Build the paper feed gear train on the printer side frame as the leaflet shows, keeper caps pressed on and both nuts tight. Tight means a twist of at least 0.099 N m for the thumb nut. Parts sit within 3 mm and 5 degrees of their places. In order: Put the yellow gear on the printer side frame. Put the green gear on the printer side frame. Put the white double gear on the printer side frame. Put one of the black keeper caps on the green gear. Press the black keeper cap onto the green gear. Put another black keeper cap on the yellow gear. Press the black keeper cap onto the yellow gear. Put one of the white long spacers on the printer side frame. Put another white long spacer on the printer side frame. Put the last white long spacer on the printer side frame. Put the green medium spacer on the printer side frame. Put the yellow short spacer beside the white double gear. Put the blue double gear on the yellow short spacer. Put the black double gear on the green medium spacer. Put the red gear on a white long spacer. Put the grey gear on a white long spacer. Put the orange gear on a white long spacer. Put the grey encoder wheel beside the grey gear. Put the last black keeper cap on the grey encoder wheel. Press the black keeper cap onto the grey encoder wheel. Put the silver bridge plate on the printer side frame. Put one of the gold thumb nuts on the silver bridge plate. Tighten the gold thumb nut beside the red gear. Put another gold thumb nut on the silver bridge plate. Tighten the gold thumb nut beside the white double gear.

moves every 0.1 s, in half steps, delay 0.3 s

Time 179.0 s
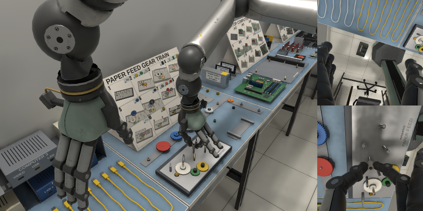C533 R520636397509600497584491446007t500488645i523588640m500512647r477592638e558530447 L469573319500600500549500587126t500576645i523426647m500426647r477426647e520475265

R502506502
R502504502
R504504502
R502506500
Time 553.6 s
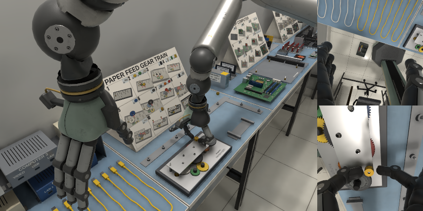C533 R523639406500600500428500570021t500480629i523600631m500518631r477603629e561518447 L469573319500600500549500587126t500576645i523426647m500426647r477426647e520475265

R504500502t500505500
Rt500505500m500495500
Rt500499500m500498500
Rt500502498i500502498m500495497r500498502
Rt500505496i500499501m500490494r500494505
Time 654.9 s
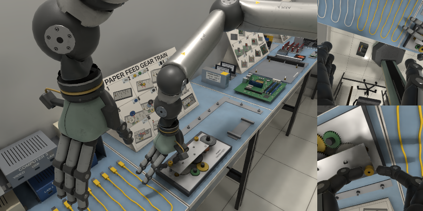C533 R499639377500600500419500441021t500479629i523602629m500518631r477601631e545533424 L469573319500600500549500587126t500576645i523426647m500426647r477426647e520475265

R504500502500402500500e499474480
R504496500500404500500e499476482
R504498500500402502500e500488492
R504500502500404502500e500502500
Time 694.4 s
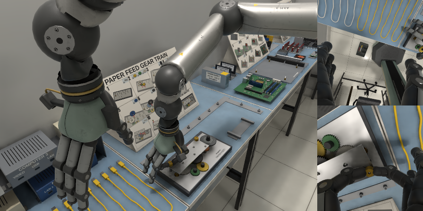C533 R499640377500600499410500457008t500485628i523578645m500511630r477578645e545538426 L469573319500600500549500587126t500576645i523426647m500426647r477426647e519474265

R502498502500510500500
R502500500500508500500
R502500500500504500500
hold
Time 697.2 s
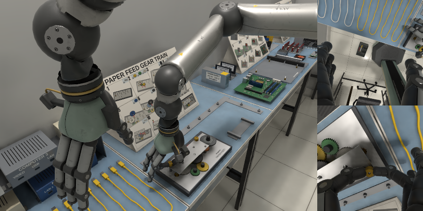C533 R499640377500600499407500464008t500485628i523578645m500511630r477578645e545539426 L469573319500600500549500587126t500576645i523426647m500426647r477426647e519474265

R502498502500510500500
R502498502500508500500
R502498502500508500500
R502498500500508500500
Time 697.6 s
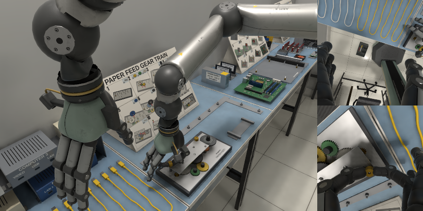C533 R499640377500600499405500469008t500485628i523578645m500511630r477578645e545539426 L469573319500600500549500587126t500576645i523426647m500426647r477426647e519474265

R502498500500508500500
R502498500500508500500
R502498500500508500500
R502498500500510500500
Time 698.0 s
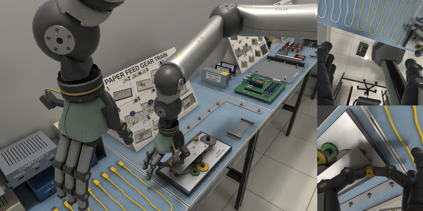C533 R499640377500600499403500474008t500485629i523578645m500511630r477578645e545539426 L469573319500600500549500587126t500576645i523426647m500426647r477426647e519474265

R502500502500510500500
R502500502500508500500
R502498502500508500500
R502498500500508500500
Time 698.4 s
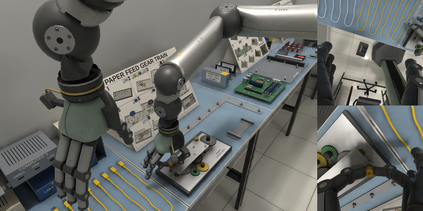C533 R499640377500600499402500480009t500485629i523578645m500511630r477578645e545540426 L469573319500600500549500587126t500576645i523426647m500426647r477426647e519474265

R502498500500508500500
hold
hold
R502498502500502500500
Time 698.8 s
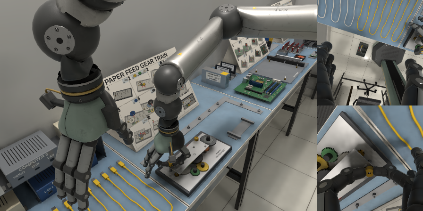C533 R499640377500600499401500486009t500485629i523578645m500511630r477578645e546541426 L469573319500600500549500587126t500576645i523426647m500426647r477426647e519474265

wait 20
R502498502500504500500
R502498502500508500500
R502500502500508500500e498492496 Le496504504
R502500502500508500500e498490494
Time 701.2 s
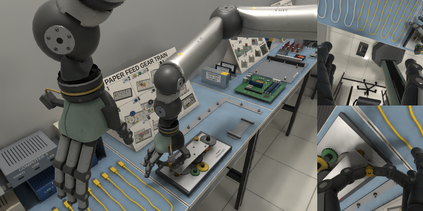C533 R499640377500600500401500487009t500485629i523578645m500511630r477578645e546541426 L469573319500600500549500587126t500576645i523426647m500426647r477426647e519474265

R502498502500508500500e498488494
R502498502500510500500e498488494
R502498502500510500500
R502498502500508500500
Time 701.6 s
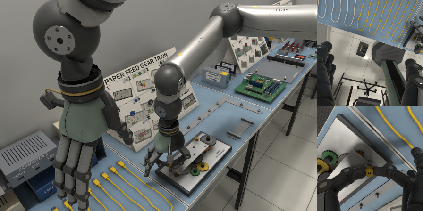C533 R499640377500600500400500494009t500485629i523578645m500511630r477578645e545539426 L469573319500600500549500587126t500576645i523426647m500426647r477426647e519474265

R502498502500508500500
R502498502500508500500
R502498502500506500500
hold
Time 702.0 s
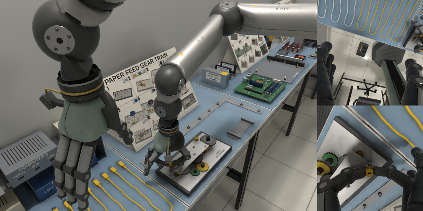C533 R499640377500600500400500500009t500485629i523578645m500511630r477578645e545538426 L469573319500600500549500587126t500576645i523426647m500426647r477426647e519474265

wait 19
Rt500513491r500499501
hold
hold
hold
hold
hold
hold
hold
hold
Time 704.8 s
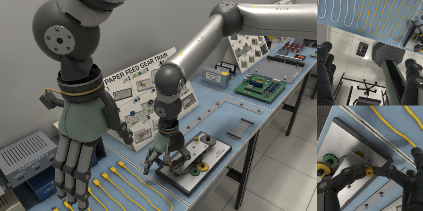C533 R499640377500600500400500502009t500485628i523578645m500511630r477577645e545538426 L469573319500600500549500587126t500576645i523426647m500426647r477426647e519474265

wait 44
Rt500509494m500486492
Rt500503498m500495498
Rt500499500m500499500
Rm500501500
Rt500499500
Rm500501499
Rt500497499m500503499
Rt500495500i500509495m500506499r500509495
Rt500494500i500516491m500506500r500514492
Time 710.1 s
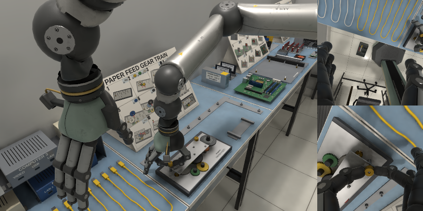C533 R499640377500600500400500502013t500483629i523578645m500513631r477577645e545538426 L469573319500600500549500587126t500576645i523426647m500426647r477426647e519474265

Rt500497501i500517490m500504501r500514492
Rt500500501i500512492r500513491
Rt500501500i500509493r500511492
Rt500502500i500507495r500509493
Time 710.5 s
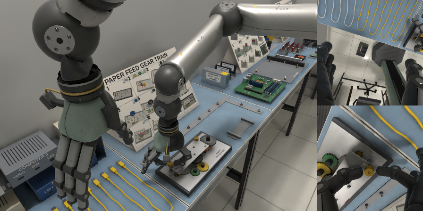C533 R499640377501600500400501502022t500478629i523588640m500518630r477586641e545538426 L469573319500600500549500587126t500576645i523426647m500426647r477426647e519474265

R502490500t500501500
R502480500i500504497r500504497
R502468502r500503498
R504460502
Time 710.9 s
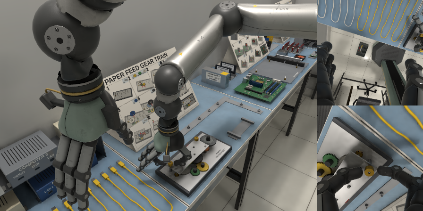C533 R499640377501600500400501502023t500479629i523600631m500519631r477599632e545538426 L469573319500600500549500587126t500576645i523426647m500426647r477426647e519474265

R506458500
R504460500e502464498
R502468502e502462494
R502478500e502472494
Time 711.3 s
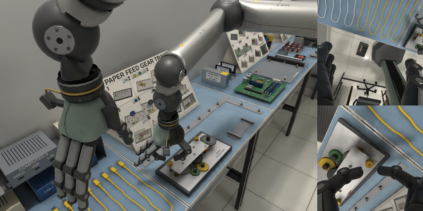C533 R499633377500600500400500502023t500479629i523603629m500519631r477603629e546535427 L469573319500600500549500587126t500576645i523426647m500426647r477426647e519474265

R504490500e500488494
hold
hold
hold
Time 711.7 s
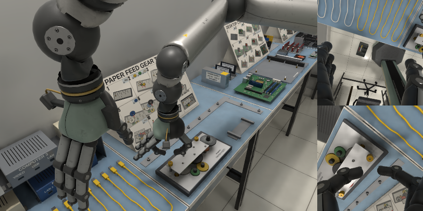C533 R499627377501600500400501502023t500479629i523603629m500519631r477603629e546528426 L469573319500600500549500587126t500576645i523426647m500426647r477426647e520474265

R502494502t500498500m500502500
R504490502t500494500m500506500
R506480502t500491500m500509500
R510472501t500489500m500511500
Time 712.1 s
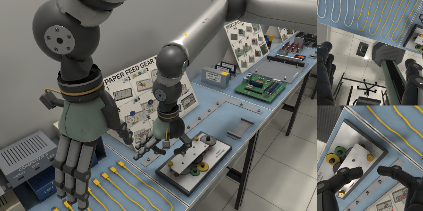C533 R499627377501600500400501502023t500479629i523603629m500519631r477603629e546528426 L469573319500600500549500587126t500576645i523426647m500426647r477426647e519474265

R514466505t500488505m500512505
R520462507500498500500t500487509m500511509
R529458508500490500500t500487513m500510512e515464517
R541458512500484500500t500487512m500510511e523448517
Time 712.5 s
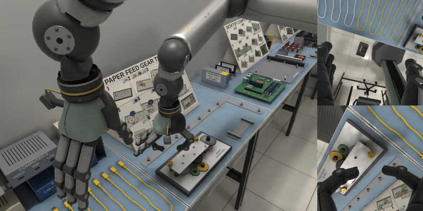C533 R500621377500600500400500502044t500469630i523603629m500531632r477603629e548524428 L469573319500600500549500587126t500576645i523426647m500426647r477426647e519474265

R553464513500480500500t500488508m500511507e528450524
R563470514500478500500t500488504m500512504
R567472514500478500500t500488501m500512501
R571476516500476500500t500488500m500512501
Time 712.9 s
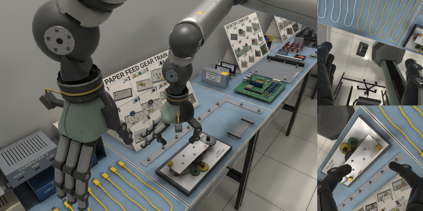C533 R507614379500600500400500494070t500455642i523603629m500543644r477603629e551517431 L469573319500600500549500587126t500576645i523426647m500426647r477426647e520474265

R573478518500474500500t500489500m500512500
R571478518500476500500t500489500m500512500
R569478518500476498500t500493500m500509500
R569478518500476498500t500494500e534478530
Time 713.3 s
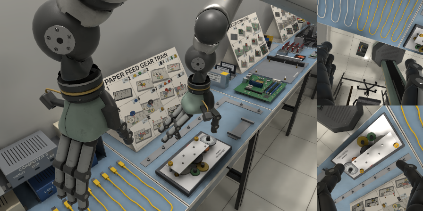C533 R523608383499600500404499474102t500439645i523603629m500559647r477603629e560510442 L469573319500600500549500587126t500576645i523426647m500426647r477426647e520474265

R563480516500478500500
R559480512500480500500
R553484511500484498500
R547486511502486498500
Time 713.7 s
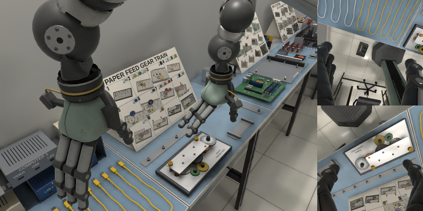C533 R536604386499600500409499459118t500432645i523603629m500568647r477603629e565507447 L469573319500600500549500587126t500576645i523426647m500426647r477426647e520474265

R539488508500490500500
R532490506500494500500
R522494507
R514496505
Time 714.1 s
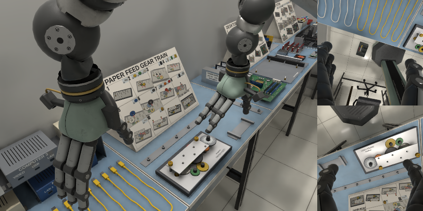C533 R546601388499600500414499448120t500430645i523603629m500568647r477603629e571504452 L469573319500600500549500587126t500576645i523426647m500426647r477426647e519474265

hold
hold
hold
hold
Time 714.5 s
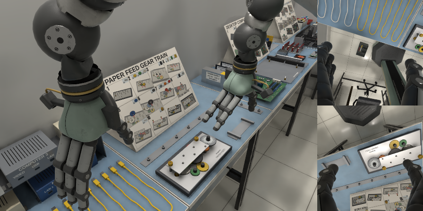C533 R550600389499600500415499447120t500430645i523603629m500568647r477603629e574503454 L469573319500600500549500587126t500576645i523426647m500426647r477426647e519474265

hold
hold
hold
hold
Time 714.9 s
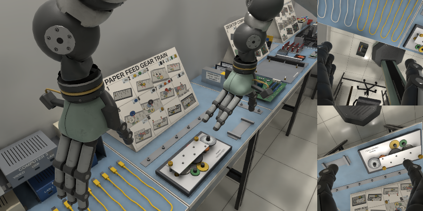C533 R550600389499600500415499447120t500430645i523603629m500568647r477603629e574503454 L469573319500600500549500587126t500576645i523426647m500426647r477426647e519474265

hold
hold
hold
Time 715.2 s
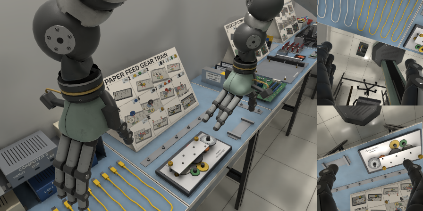C533 R550600389499600500415499447120t500430645i523603629m500568647r477603629e574503454 L469573319500600500549500587126t500576645i523426647m500426647r477426647e519474265

hold
hold
hold
hold
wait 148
done
